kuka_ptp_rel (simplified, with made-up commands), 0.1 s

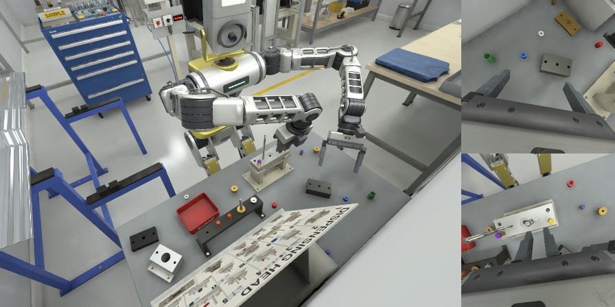R joints 114 10 -108 89 -50 83 -107, 369 12 158, -28 2 -96, 6 100 0, 22. L joints 94 55 -102 104 -87 46 -5, 509 158 84, 35 -46 -82, -80 -60 0, 109. Torso joints 338. Base. Camera 722 -428 714, -58 36 -73, 57 82 -5

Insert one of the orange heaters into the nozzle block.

R: PTP_REL {A1 0.21, A2 1.59, A3 -0.53, A4 0.17, A5 0.36, A6 -0.38, A7 2.45}
R: GRIP(36.4)
